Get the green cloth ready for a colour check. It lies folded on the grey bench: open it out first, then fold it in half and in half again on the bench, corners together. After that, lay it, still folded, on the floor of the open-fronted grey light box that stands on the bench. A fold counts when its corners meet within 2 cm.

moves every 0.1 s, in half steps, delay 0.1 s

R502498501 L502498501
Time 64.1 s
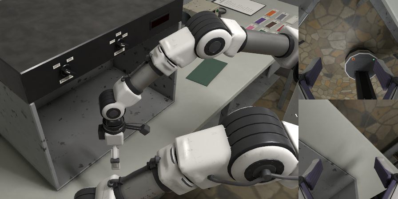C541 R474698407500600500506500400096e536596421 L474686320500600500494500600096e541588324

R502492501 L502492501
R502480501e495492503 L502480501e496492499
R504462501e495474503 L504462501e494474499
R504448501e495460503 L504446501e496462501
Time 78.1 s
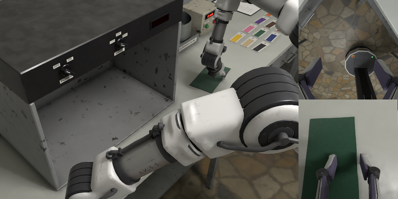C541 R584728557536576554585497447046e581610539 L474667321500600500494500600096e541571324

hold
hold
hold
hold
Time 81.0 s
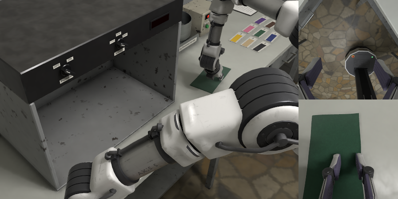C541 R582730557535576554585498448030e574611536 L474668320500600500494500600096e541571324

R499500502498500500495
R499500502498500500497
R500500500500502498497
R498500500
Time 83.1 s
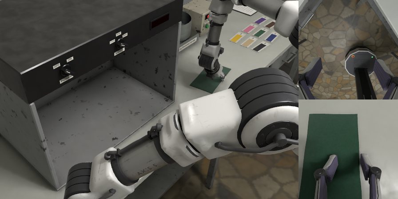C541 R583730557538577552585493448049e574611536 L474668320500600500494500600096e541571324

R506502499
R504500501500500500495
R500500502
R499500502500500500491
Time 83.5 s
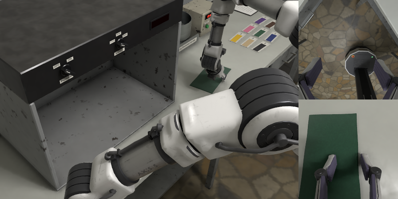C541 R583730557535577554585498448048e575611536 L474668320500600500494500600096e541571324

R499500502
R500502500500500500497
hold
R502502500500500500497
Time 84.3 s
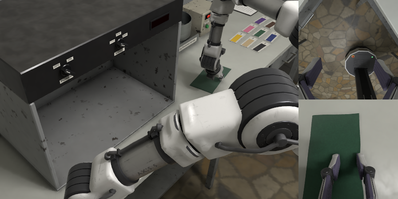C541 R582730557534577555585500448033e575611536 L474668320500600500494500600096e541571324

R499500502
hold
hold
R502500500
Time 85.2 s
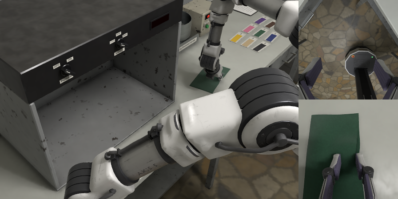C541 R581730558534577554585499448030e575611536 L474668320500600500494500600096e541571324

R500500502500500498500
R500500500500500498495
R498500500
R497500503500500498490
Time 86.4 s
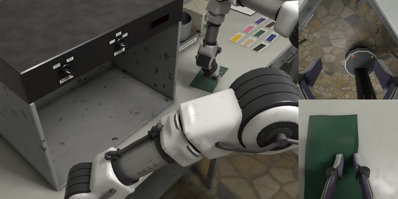C541 R580730559537576553585495447019e571611534 L474668320500600500494500600096e541571324

hold
hold
R505486503501500504540
R506476507504500507540
R505480505503500505540
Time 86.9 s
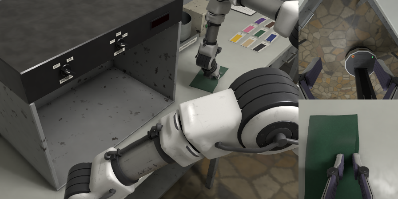C541 R579729559537577553585495448019e573610535 L473668320500600500494500600096e541571324

R504490501502500501530
hold
hold
hold
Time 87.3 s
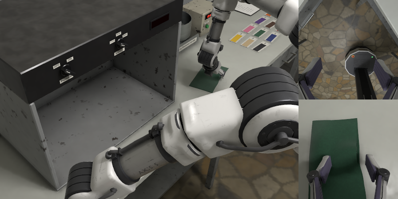C541 R580727560535577554585498447067e579609538 L474668321500600500494500600096e541571324

hold
hold
hold
hold
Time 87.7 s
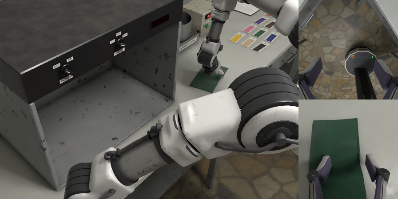C541 R580727560535576554585498447067e579609538 L474668321500600500494500600096e541571324

R507494513498500499483
R510494526497500495500
R511494522497500497500
hold
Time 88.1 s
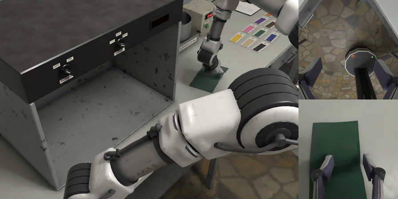C541 R581727562537577553585496447051e582609539 L473668320500600500494500600096e541571324

hold
hold
hold
hold
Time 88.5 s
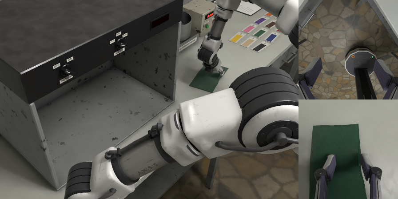C541 R581727564537577552585495447050e583609540 L474668321500600500494500600096e541571324

hold
R502498500
R502502500
R502504500
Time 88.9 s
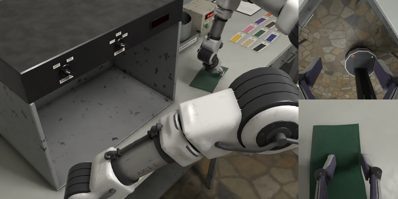C541 R581727564537577553585495448050e583609540 L474668321500600500494500600096e541571324

R502506500500498498500
R501504498
R503504497500500500500
R503506497
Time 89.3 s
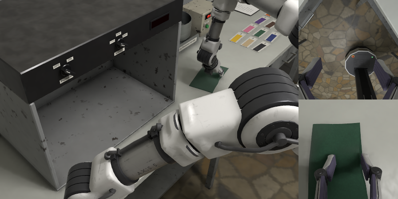C541 R581728564537576553585494448050e579610538 L474668321500600500494500600096e541571324

R502506500
R502506500
R501506498
R501496498
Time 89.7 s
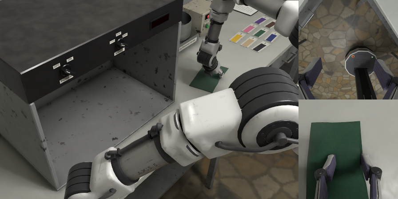C541 R581730564537577553585495448050e576611537 L474668321500600500494500600096e541571324

hold
R504498501
hold
hold
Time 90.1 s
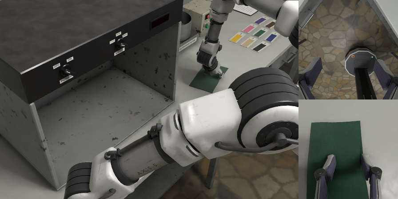C541 R581730564537577553585495448050e576611537 L474668321500600500494500600096e541571324

hold
hold
R501498498
R503500497500500500494
R501500498
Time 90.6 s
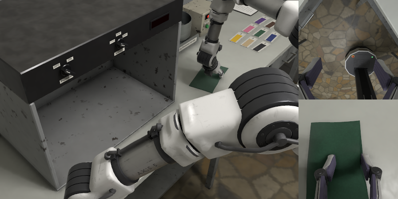C541 R581730564537577553585495448050e576611537 L474668321500600500494500600096e541571324

R500500498500500500490
R496500501500500498500
R496500501500500498491
R497500503
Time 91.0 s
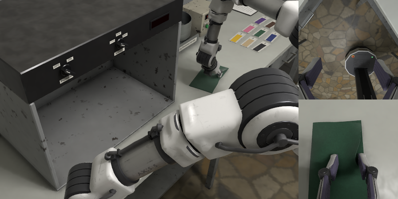C541 R580730564537576553585495448037e575611536 L474668320500600500494500600096e541571324

R499500502498500499494
R497500503
R496500501497500497493
R496500501
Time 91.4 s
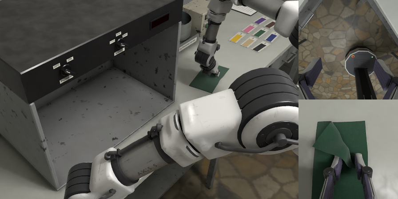C541 R579730565537576553585494448024e574611536 L474668320500600500494500600096e541571324

R496500501
R496500501498500499500
hold
R502500500
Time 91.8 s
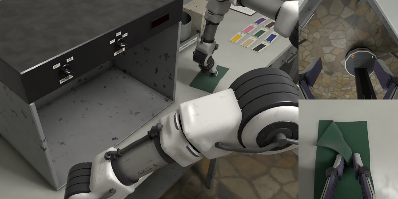C541 R577730565539576552585492448020e572611535 L474668321500600500494500600096e541571324

hold
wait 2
R502500500500500500492
R500500500
R497500503500500500490
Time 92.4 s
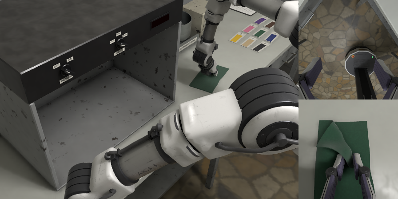C541 R577730565539576552585492448019e572611534 L474668320500600500494500600096e541571324

R495498503500500500493
R495498503500500500495
R497498503
R497496503
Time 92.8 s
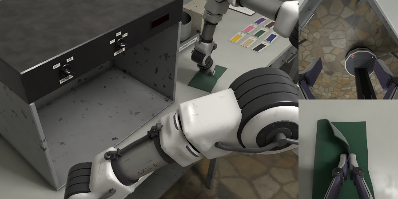C541 R576730566539576552585492448002e571611534 L474668321500600500494500600096e541571324

hold
hold
R501492498
R500484498
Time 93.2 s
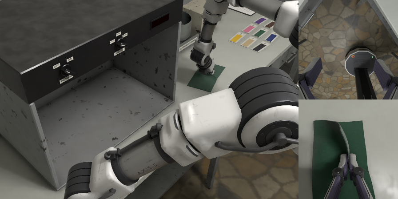C541 R575730567539576552585492448002e571611534 L474668321500600500494500600096e541571324

R498474500
R497466503
R493462506
R493462506
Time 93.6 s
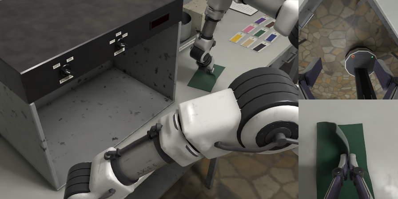C541 R574726567539576552585492448002e576608537 L474668321500600500494500600096e541571324

R497474503
hold
hold
R502496500
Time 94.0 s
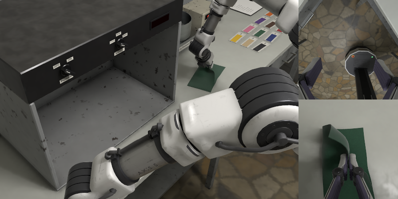C541 R573721568539576552585492448002e582606539 L474668321500600500494500600096e541571324

hold
hold
hold
hold
hold
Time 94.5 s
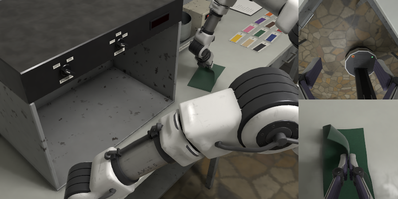C541 R573721568539576552585492448002e582606539 L474668321500600500494500600096e541571324

R493484506495508495500
R481470517490514492500
R469460526483522490500
R462456531479526488500
R451460538478526493500
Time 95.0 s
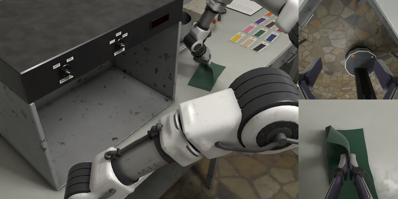C541 R569716571547577543579484441002e580604538 L474668321500600500494500600096e541571324

R444470544477522499500
R439494547479516507500
R437518545483508514500
R440540541487500522500
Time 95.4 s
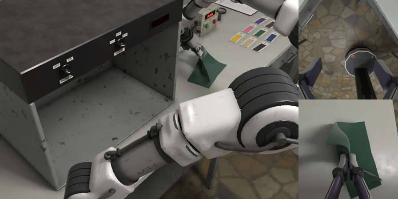C541 R558711581554582522569472433002e567608532 L474668321500600500494500600096e541571324

R448552533487494525500
R465552525489490525500
R479540515492492520500
R494522508497496513500
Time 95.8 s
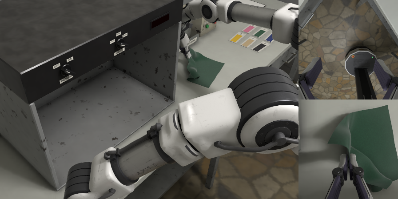C541 R547720588542589514573475436002e562628526 L473668321500600500494500600096e541571324

hold
hold
R505496497500500502500
hold
